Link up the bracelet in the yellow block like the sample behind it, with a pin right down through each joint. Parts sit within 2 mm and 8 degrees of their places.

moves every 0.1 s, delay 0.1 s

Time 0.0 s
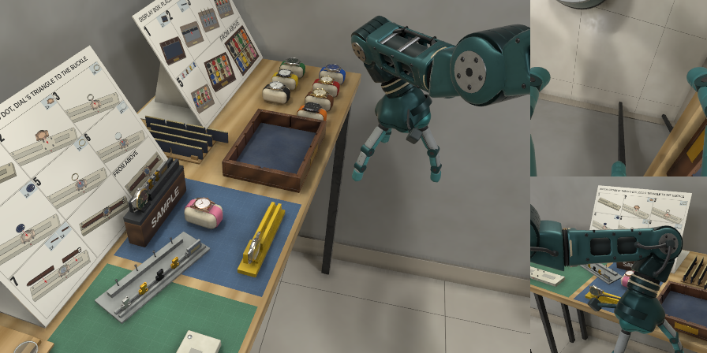C538 R561643446500600500414500551148t500416653i573542653m427542653e573568397

hold
R494497504502503502500t500506500i495497500m505497500
R485493511506507504500t500512500i490494500m510494500
R471491514510513507500t500511500i490494500m510494500
R457491511512520509500t500509500i491495500m509495500
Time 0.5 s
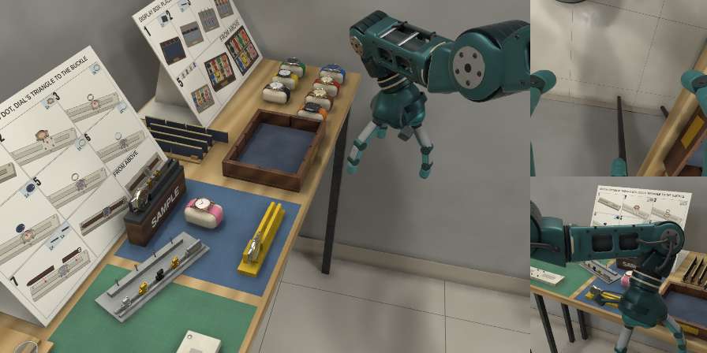C538 R558642448497600504417496555140t500422653i568539653m432539653e572567398

R446492505512525510500t500506500i491495500m509495500
R442494498511527510500t500505500i491495500m509495500
R443495490509529509500t500505500i491495500m509495500
R446497484506530508500t500507500i491495500m509495500
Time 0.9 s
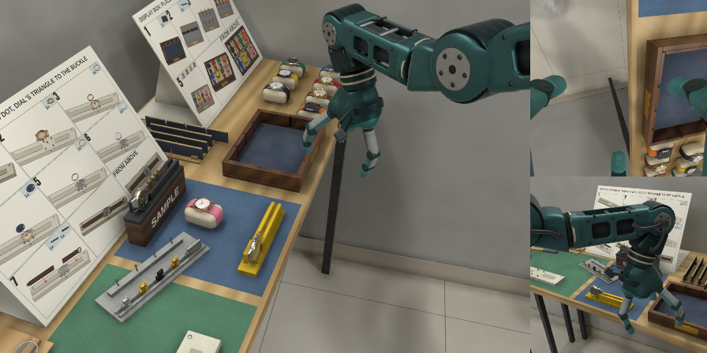C538 R533638451489596526446472580113t500433653i555532653m445532653e565566395

R448498479503530508500t500508500i491495500m510495500
R451498475500529508500t500508500i490494500m510494500
R455499471498528508500t500508500i490494500m510494500
R458500469497528507500t500508500i490494500m510494500
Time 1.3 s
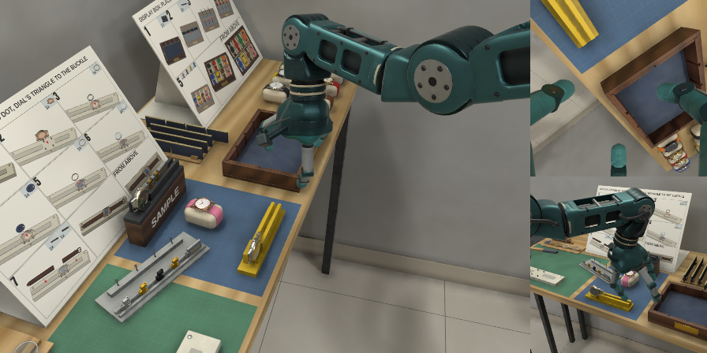C538 R511637441492594534489466593090t500442653i544526653m456525653e557566389

R462501466495527506500t500508500i490494500m510494500
R465500465493527506500t500508500i489494500m511494500
R467500464493526505500t500511500i489494500m511494500
R468500464493525504500t500512500i489493500m511493500
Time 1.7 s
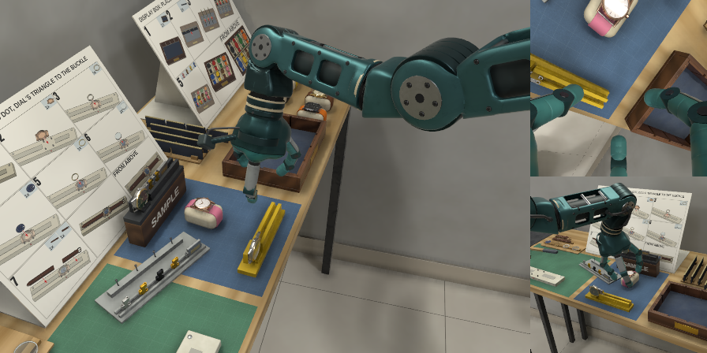C538 R495637427498596528531474591065t500452653i532519653m468518653e550567382

R471500464493525503500t500512500i489493500m511493500
R474500464492525503500t500513499i488493499m512493499
R475500463493525502500t500513499i489494499m510494499
R476500462494525502500t500513500i495497500m505497500
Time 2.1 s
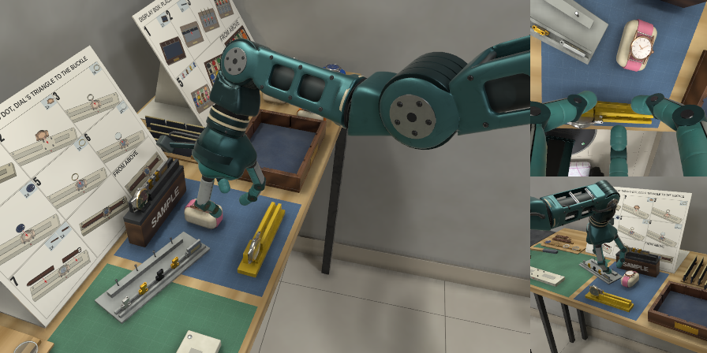C538 R483637411503598518563484576034t500467653i519511653m481511653e546569375

R476501461495525502500t500512500i496498500m504498500
R477501461495525501500i499500500m501500500
R476501462495525502500t500507497i488493495m512493495
R476502462496526503500t500502500i499500500m501500500
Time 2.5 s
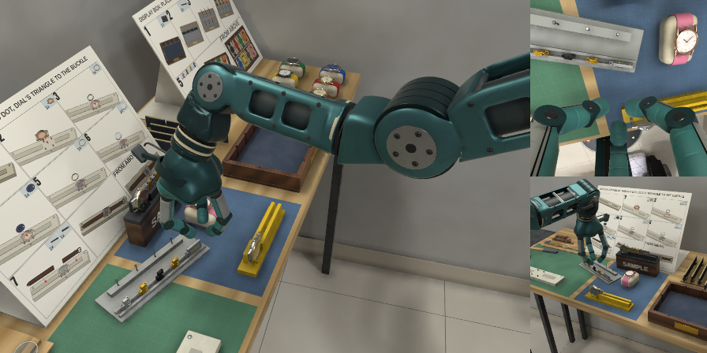C538 R473637394506599508587490548018t500481652i514508653m486508653e543572367

R476503463497525503500t500504499i496497498m504497498
R477504466497522504500t500510496i490494493m510494493
R482505473498518505500t500500501i502501501m498501501
R489505481498514504500t500498502i506503503m494503503
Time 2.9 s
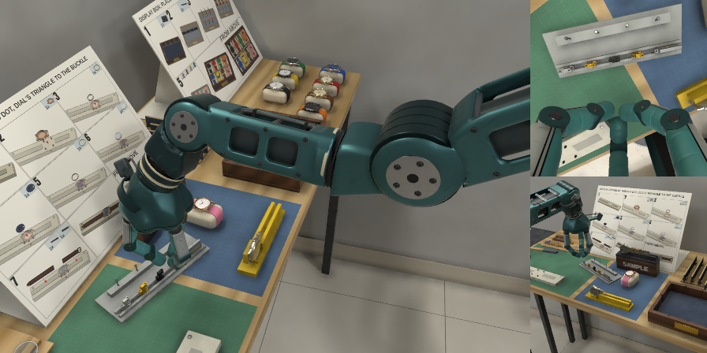C538 R462639378503600502599497515001t500488649i507504649m493504649e540574357

R494504489498509503500
hold
hold
hold
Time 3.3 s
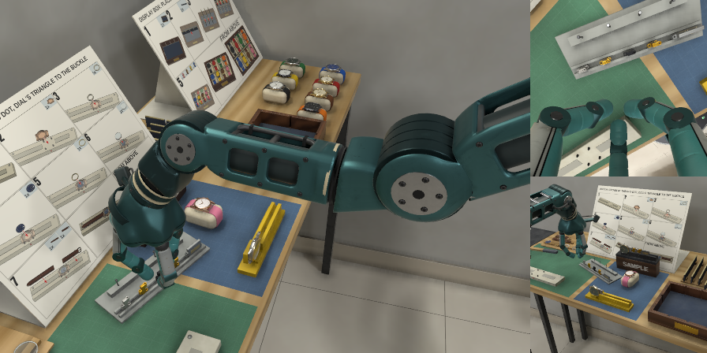C538 R460640374500600500600500505015t500484653i513508652m487508652e540576354

R500500500
hold
R501500500 B501500500
R503500500 B502500501
R504500499 B504500502
R505500498 B506500502
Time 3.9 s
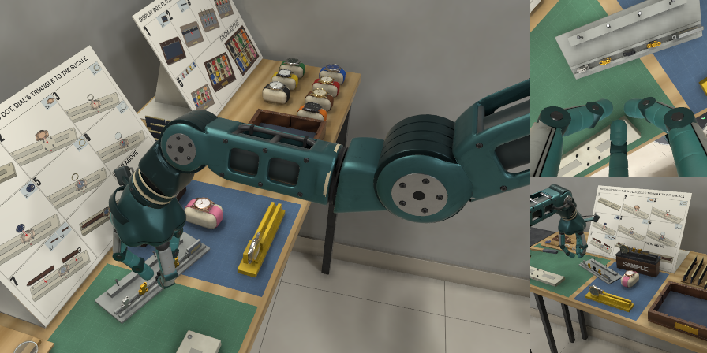C538 R460640374500600500600500505015t500484653i514508652m486508652e540576354

R507501497 B507500503
R508500498500501499500 B508500504
R509500497 B510500504
R510500497 B512500504
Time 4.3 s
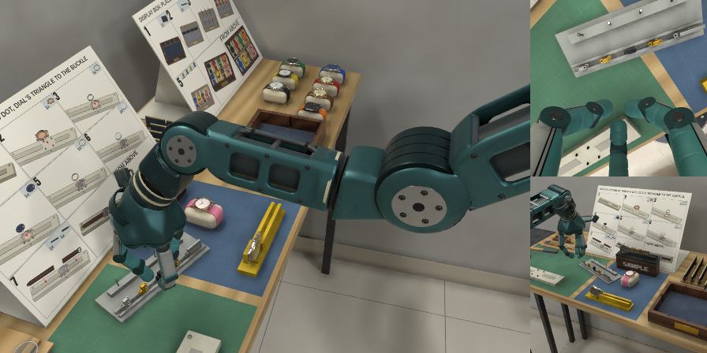C538 R460640374500600500600500505015t500484653i514508652m486508652e541580353

R512501498500501500500 B513500505
R513500499 B513500505
R514500498 B514500506
R515500498500501500500 B515500506
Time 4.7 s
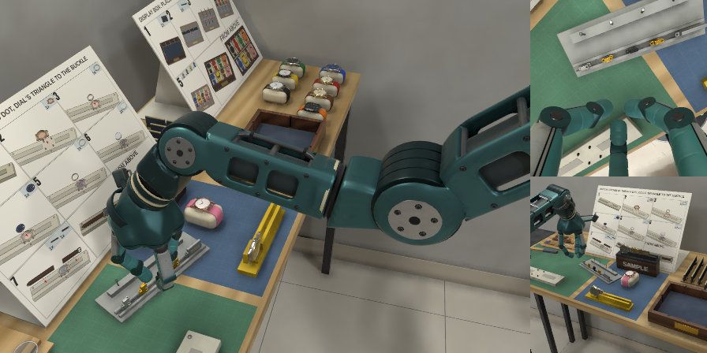C538 R460640373500600500600500505015t500484653i514508652m486508652e541585354

R515500498 B516500506
R516501498500501499500 B516500506
R516501499500501499500 B516500506
R517500498500501500500 B517500506
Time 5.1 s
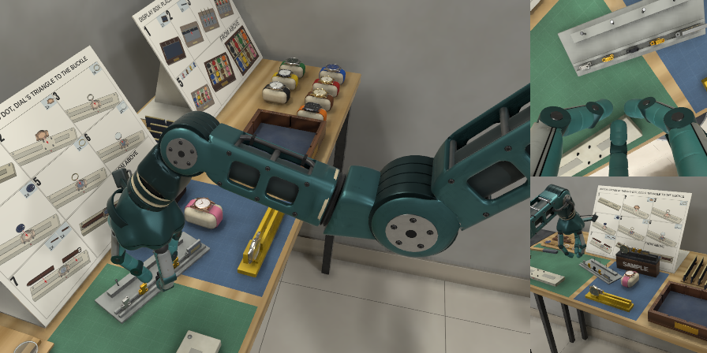C538 R460640373500600500600500506015t500484653i514508652m486508652e540590354

R517500498500501500500 B517500507
R516500498 B516500507
R516500499500502499500 B516500506
R516500499 B516500506
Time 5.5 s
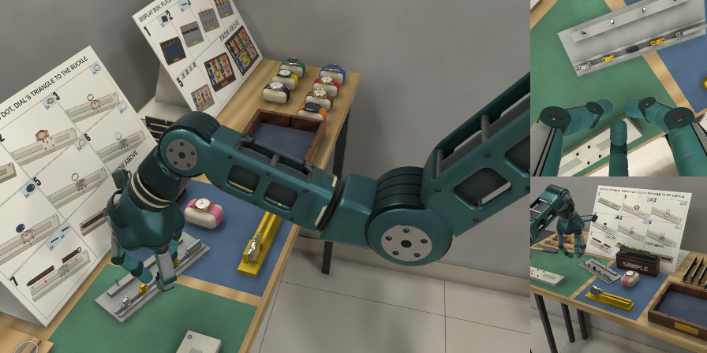C538 R460640373500600500600500506015t500484653i514508652m486508652e540594355

R515500499500501500500 B515500506
R514500499500501500500 B514500506
R514500499 B514500505
R513500500500501500500 B513500505
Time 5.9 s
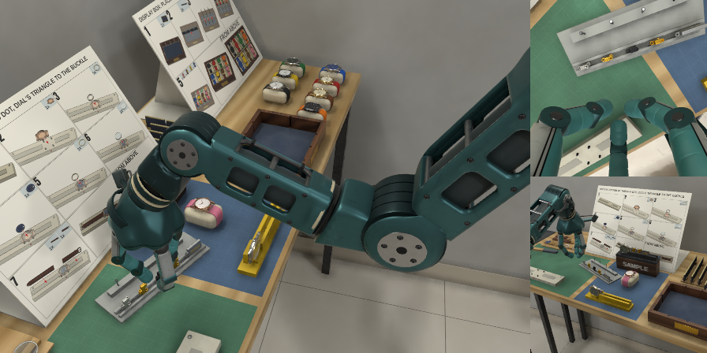C538 R460640373500600500600500506015t500484653i514508652m486508652e540597355

R512501500 B512500504
R511500500500501500500 B510500504
R509500500 B509500503
R508499500500501500500 B508500503
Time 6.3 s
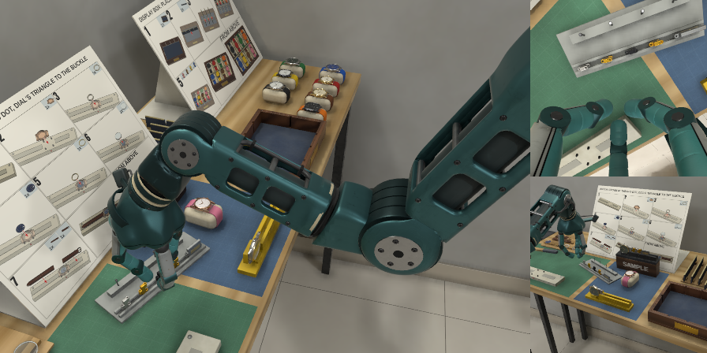C538 R460640373500600500600500506015t500484653i514508652m486508652e539600356

R507500500 B506500502
R505500501500501499500 B504500502
B503500501
R501499501
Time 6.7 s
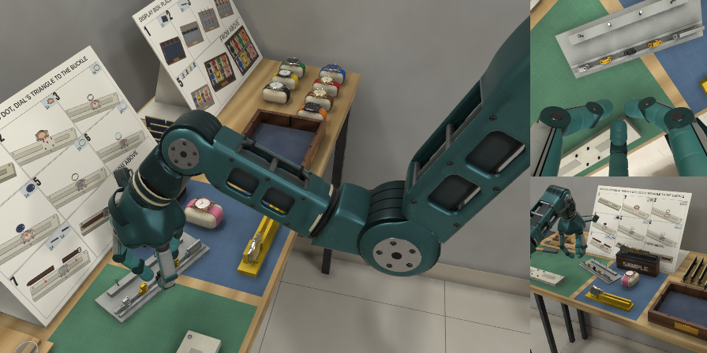C538 R460640374500600500600500505015t500484653i514508652m486508652e539600357

R501500502
R501500501
hold
hold
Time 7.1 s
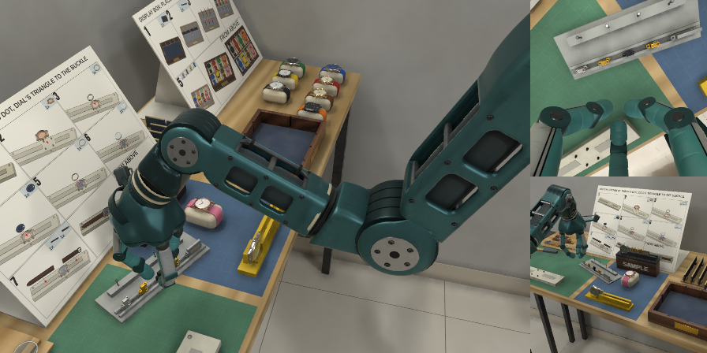C538 R460640374500600500600500505015t500484653i514508652m486508652e539600357

hold
R495504504
R489508508
R482514513
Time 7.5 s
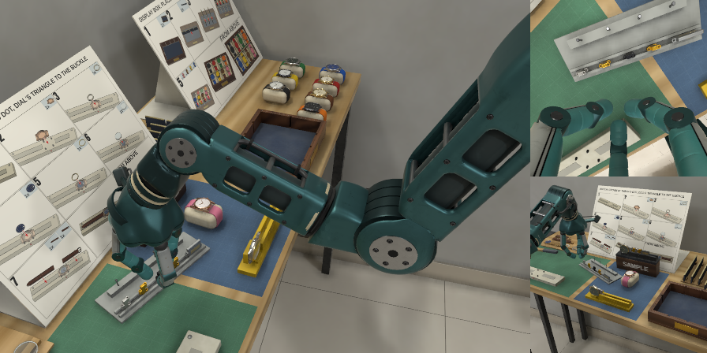C538 R459641375500600500600500505015t500484653i514508652m486508652e538600357

R478520516
R482519514
R490515508500500501500
R496508503
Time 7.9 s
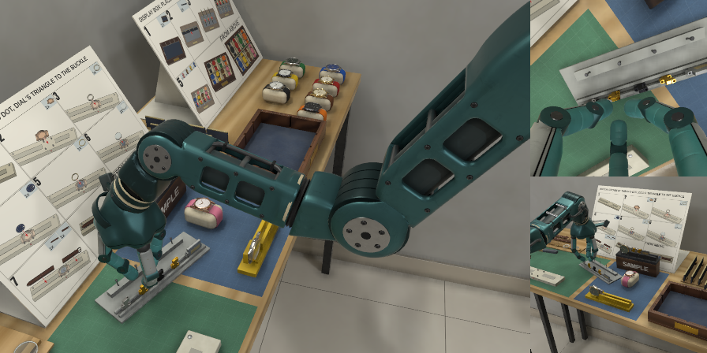C538 R451649381501600500600499505015t500484653i514508652m486508652e531597360

hold
hold
R500504500
R500509500
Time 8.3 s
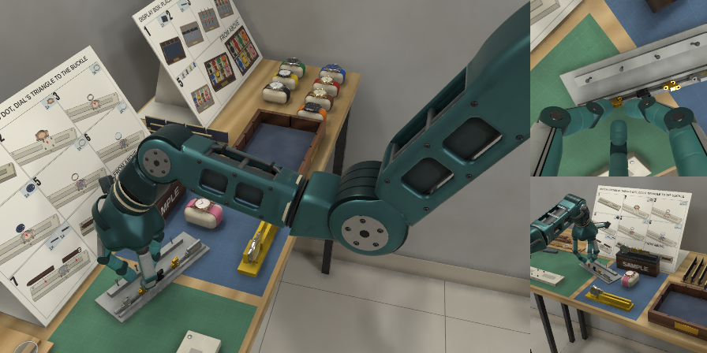C538 R451650381500600500600500505015t500484653i514508652m486508652e531596361

R500511500
R500511500
R500509501
R501506501
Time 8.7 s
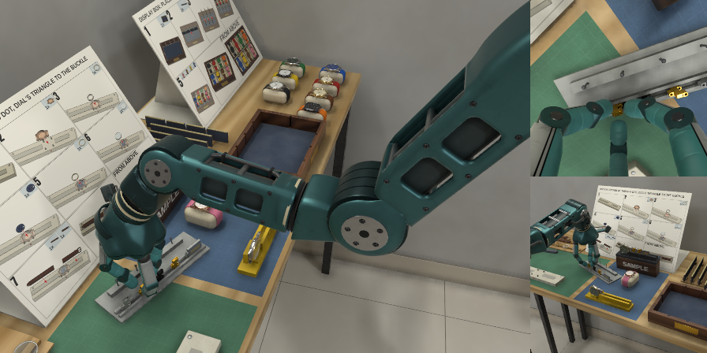C538 R451654382500600500600500505015t500484653i514508652m486508652e531597361

hold
hold
Rt500503500i498499500m502499500
Rt500505500i496497500m504497500
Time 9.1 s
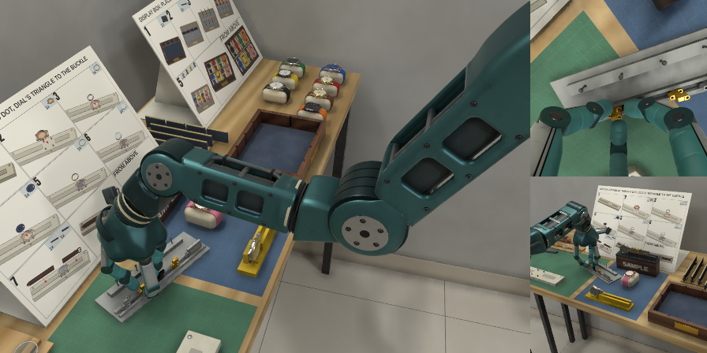C538 R451656382500600500600500505015t500484653i514508652m486508652e531597361

Rt500505500
Rt500505500i495497500m505497500
Rt500505500i495497500m505497500
Rt500501500i495497500m501500500
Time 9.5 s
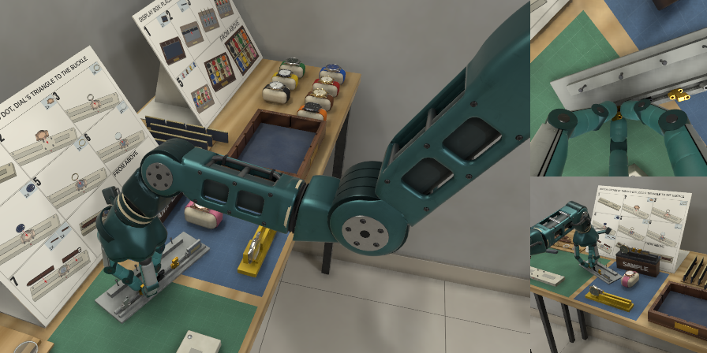C538 R451656382500600500600500505006t500489653i510506653m490506653e531597361

Rt500504498i496498497m505497497
Rt500504497i496497496
hold
Ri497498498m505497497
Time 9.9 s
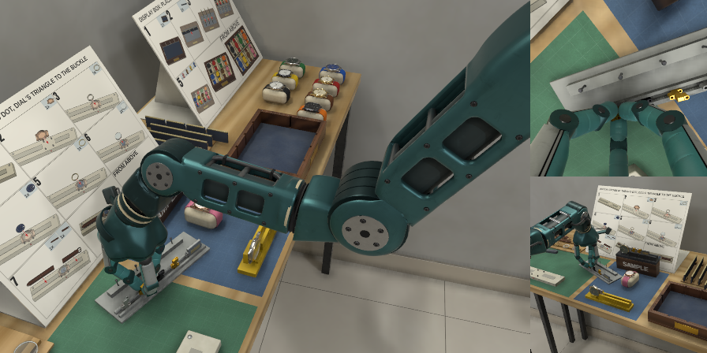C538 R451656382500600500600500505003t500490653i508505652m491505653e531597361

hold
hold
R500497500
R501494500
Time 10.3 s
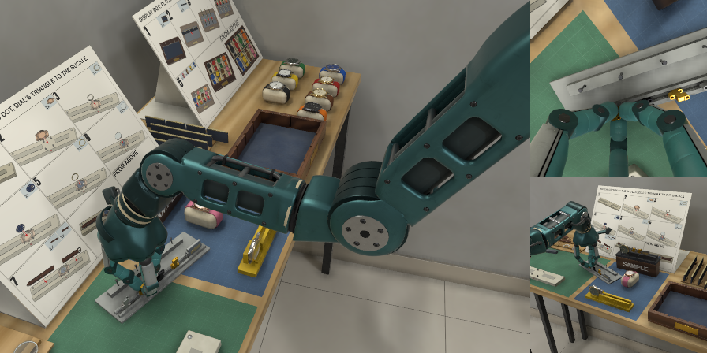C538 R451656382500600500600500505003t500490653i508505652m491505653e531597361

R503490502
R507488505
R515486511500498500500
R523485516500496500500
